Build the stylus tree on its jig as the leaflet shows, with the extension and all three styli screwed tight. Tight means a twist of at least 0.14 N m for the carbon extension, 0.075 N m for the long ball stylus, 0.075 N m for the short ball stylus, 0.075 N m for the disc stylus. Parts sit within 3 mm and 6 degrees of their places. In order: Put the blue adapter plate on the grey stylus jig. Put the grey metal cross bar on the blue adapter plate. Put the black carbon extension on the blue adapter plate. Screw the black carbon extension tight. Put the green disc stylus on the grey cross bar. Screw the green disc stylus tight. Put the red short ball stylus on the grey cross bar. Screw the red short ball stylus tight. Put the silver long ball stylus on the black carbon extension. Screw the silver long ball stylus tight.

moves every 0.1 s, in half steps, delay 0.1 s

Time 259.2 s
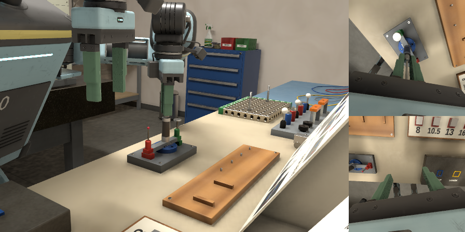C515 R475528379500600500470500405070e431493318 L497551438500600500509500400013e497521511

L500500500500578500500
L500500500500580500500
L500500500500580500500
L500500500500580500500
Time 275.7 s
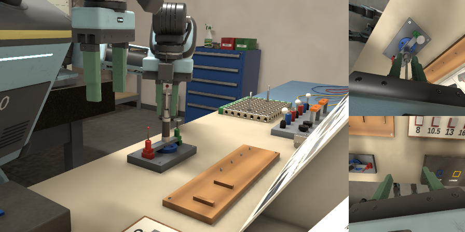C515 R475528379500600500470500405070e431493318 L497551439499600500600501508022e497530508

L500500500500420500500
L500500500500458500500
L500500500500488500500
hold
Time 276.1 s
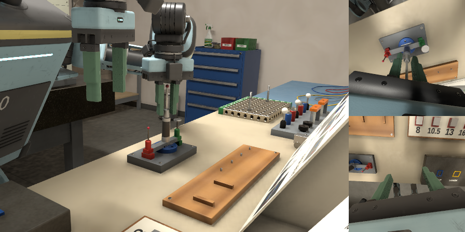C515 R475528379500600500470500405070e431493318 L497551438500600499590500543022e497530508

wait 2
L500500500500500500496
hold
L500500500500500500496
hold
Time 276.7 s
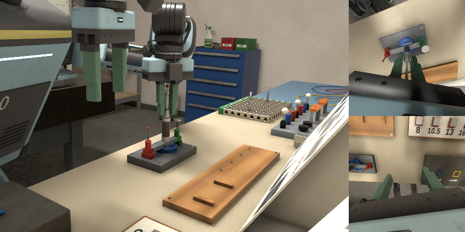C515 R475528379500600500470500405070e431493318 L497551438500600499590501543014e497530508

L500500500500500500496
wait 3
L500500500500500500497
L500500500500500500497
L500500500500500500497
L500500500500500500497
L500500500500500500497
L500500500500500500497
L500500500500500500497
L500500500500504500497
L500500500500530500497
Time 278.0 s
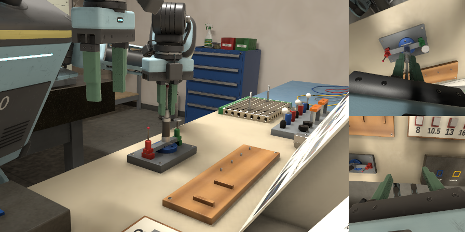C515 R475528379500600500470500405070e431493318 L497551438500600499590501543013e497530508

L500500500500560500497
L500500500500576500497
L500500500500580500497
L500500500500580500506
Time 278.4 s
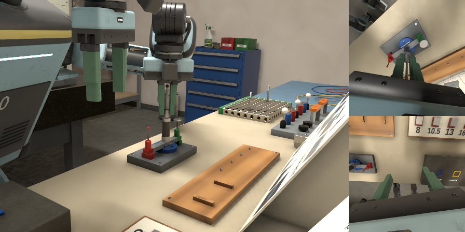C515 R475528379500600500470500405070e431493318 L497551439499600500600501500013e497530508

L500500500500580500500
L500500500500580500500
L500500500500580500500
L500500500500580500500
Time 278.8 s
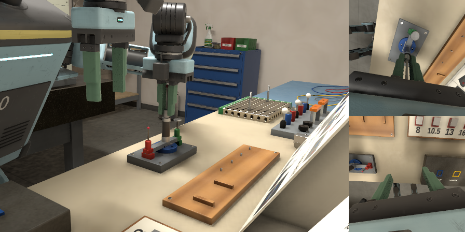C515 R475528379500600500470500405070e431493318 L497551439499600500587501450013e497530508

L500500500500580500500
L500500498500580500500
L500500498500580500500
L500500500500580500500
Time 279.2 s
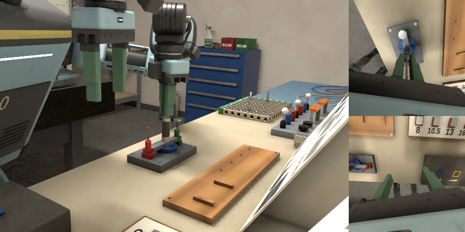C515 R475528379500600500470500405070e431493318 L497551438499600501543501410013e497530508

L500500500498580500500
L500500500498580500500
L498500500500580500500
L500500498500580500500
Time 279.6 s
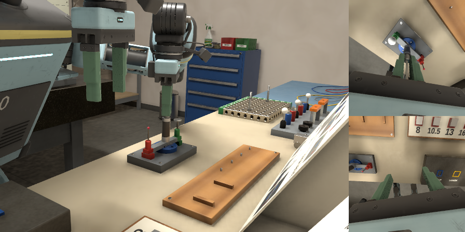C515 R475528379500600500470500405070e431493318 L497551438499600500478500403013e497529508

L500500498500580500500
L500500500500580500500
L500500500498580500500
L500500500498576500500
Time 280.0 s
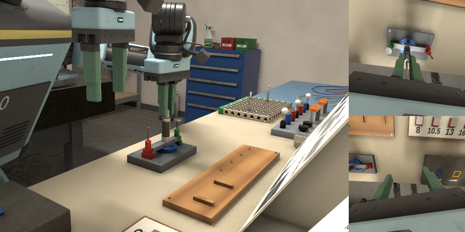C515 R475528379500600500470500405070e431493318 L497551438500600501432501427013e497529508

L500500500500550500500
L500500500500520500500
L500500500500504500500
hold
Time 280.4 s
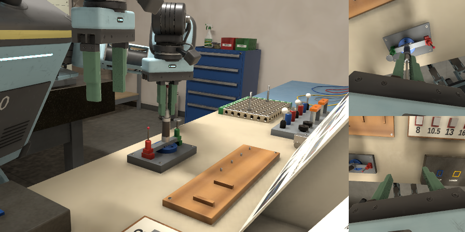C515 R475528379500600500470500405070e431493318 L497551438500600500410500457013e497529508

L500500500500500500515
L500500500500500500509
hold
hold
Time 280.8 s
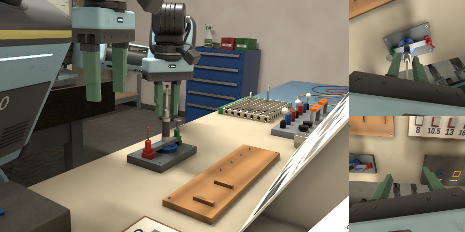C515 R475528379500600500470500405070e431493318 L497551438500600500410500457022e497529508

hold
hold
L500500500500482500500
L500500500500442500500
L500500500500412500500
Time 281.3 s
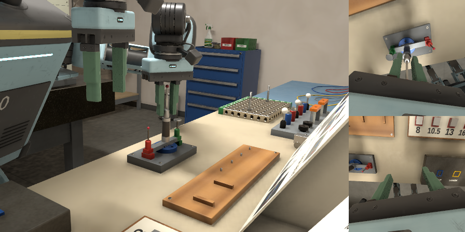C515 R475528379500600500470500405070e431493318 L497551438500600500419500441022e497530508

L500500500500402500500
L500500500500400500500
L500500500500400500500
L500500500500400500500
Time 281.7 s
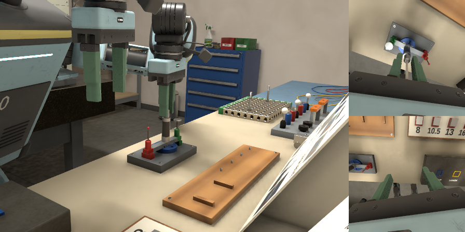C515 R475528379500600500470500405070e431493318 L497551438500600500472500404022e497530508

L500500500500400500500
L500500500500400500500
L500500500500400500500
L500500500500400500500
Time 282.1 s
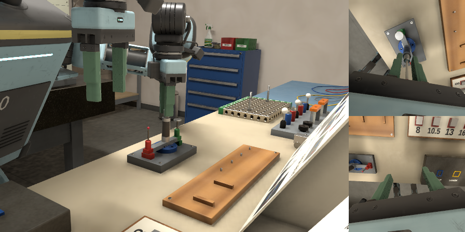C515 R475528379500600500470500405070e431493318 L497551438500600500553500415022e497530508

L500500500500400500500
L500500500500398500500
L502500500500400500500
L502500500500400502500
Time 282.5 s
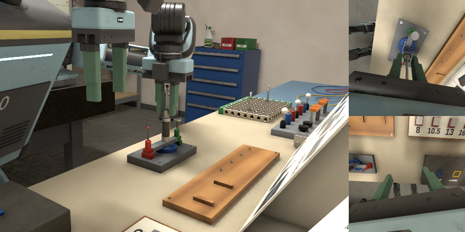C515 R475528379500600500470500405070e431493318 L497551438500600500596500474022e497530508

L500500500500400502500
L498500500500402500500
L498500500500428500500
L500500500500466500500
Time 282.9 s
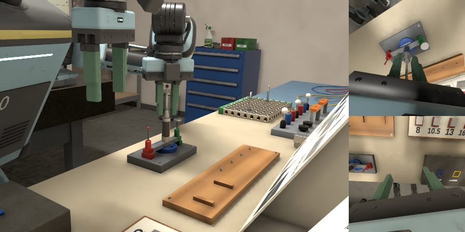C515 R475528379500600500470500405070e431493318 L497551438500600500592500539022e497530508

hold
hold
hold
L500500498500500500496
hold
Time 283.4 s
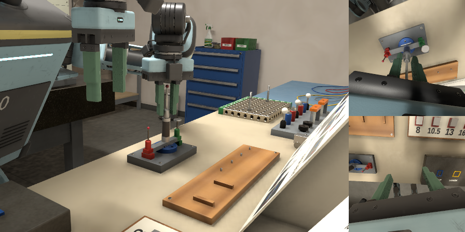C515 R475528379500600500470500405070e431493318 L497551438500600500590500543022e497530508

L500500500500500500496
hold
L500500500500500500496
hold
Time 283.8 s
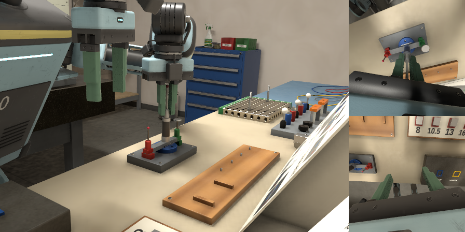C515 R475528379500600500470500405070e431493318 L497551438500600500590500543013e497530508

hold
hold
L500500500500500500506
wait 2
L500500500500508500500
L500502500500538500500
L500502500500566500500
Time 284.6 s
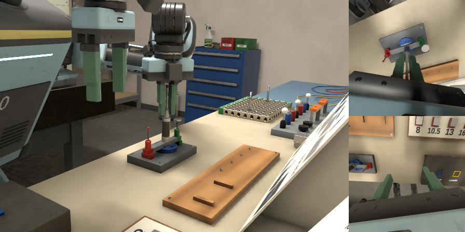C515 R475528379500600500470500405070e431493318 L497551438500600500595500532013e497530508

L500502500500576500500
L500500500500580500500
L500500500500580500500
L500500500500580500500
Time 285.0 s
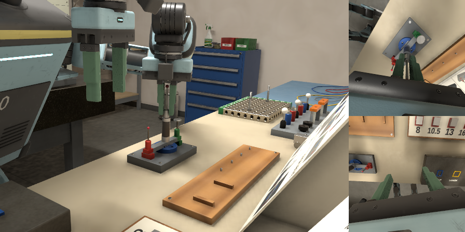C515 R475528379500600500470500405070e431493318 L497551438499600500597500474013e497530508

L500500500500580500500
L500500500500582500500
L500500500500580500500
L500500500500580500500
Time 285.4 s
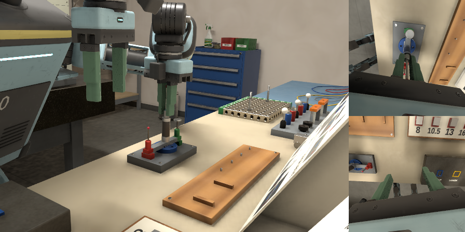C515 R475528379500600500470500405070e431493318 L497551438499600500570501429013e497530508

L500500500500578500500
L500500500500580500500
L500500500500580500500
L500500500498580500500
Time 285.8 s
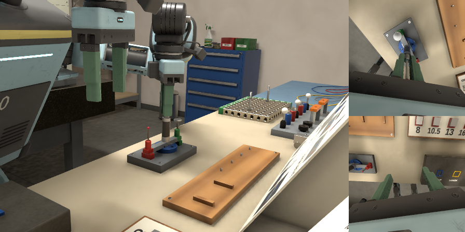C515 R475528379500600500470500405070e431493318 L497551438499600501519501402013e497530508

L500500500498580500500
L500500500500580500500
L500500500500580500500
L500500500500580500500
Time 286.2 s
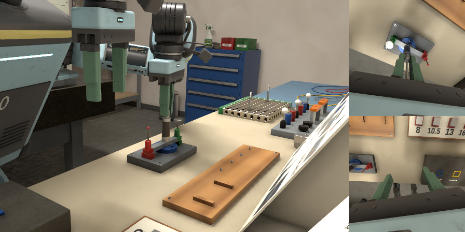C515 R475528379500600500470500405070e431493318 L497551438499600501453500412013e497529508

L500500500500580500500
L500500500500580500500
L500500500500572500500
L500500500500544500500
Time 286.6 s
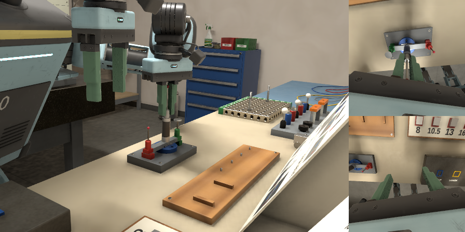C515 R475528379500600500470500405070e431493318 L497551439500600501413500451013e497529508

hold
hold
L500500500500500500514
L500500500500500500509
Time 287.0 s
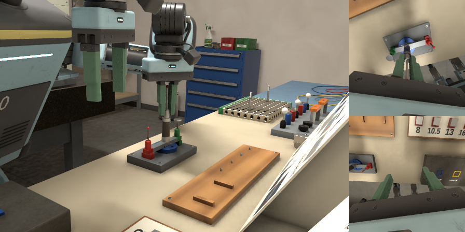C515 R475528379500600500470500405070e431493318 L497551439500600501410500457015e497529508

hold
hold
hold
L500500500500490500500
L500500500500454500500
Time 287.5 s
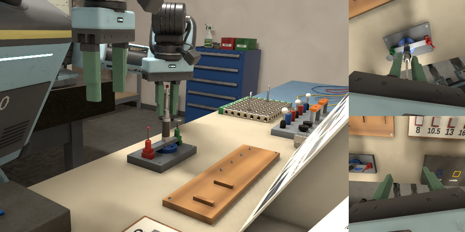C515 R475528379500600500470500405070e431493318 L497551439500600501410500456022e497529508

L500500500500420500500
L500500498500404500500
L500500498500400500500
L500500500500400500500
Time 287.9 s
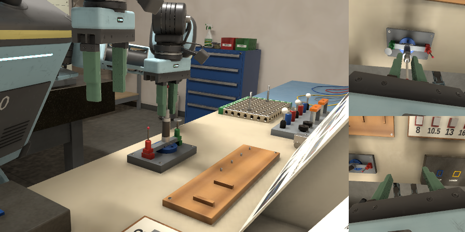C515 R475528379500600500470500405070e431493318 L497551438500600501442500419022e497530508

L500500502500400500500
L500500500500400500500
L500500500500400500500
L500500500500400500500
